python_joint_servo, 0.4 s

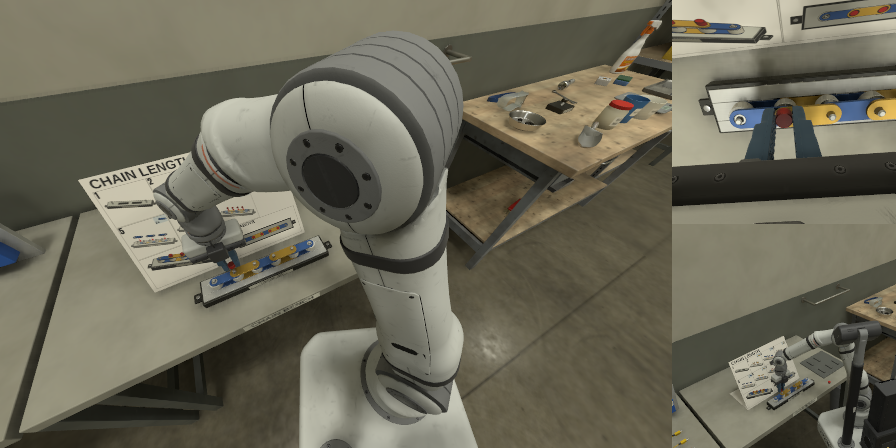R joints -56 14 113 0 52 34, 311 378 938, 0 1 -100, 38 -93 0, 16. Torso joints 406. Base. Camera 1 144 1434, 64 -5 -77, -8 -100 0
arm.servo_j([-0.983, 0.247, 1.973, 0.003, 0.916, 0.594])
arm.gripper.move(0.016)
torso.move(0.406)
base.move(0.000, 0.000, 0.000)

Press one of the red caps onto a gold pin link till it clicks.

arm.servo_j([-0.996, 0.233, 2.001, 0.003, 0.902, 0.607])
arm.gripper.move(0.009)
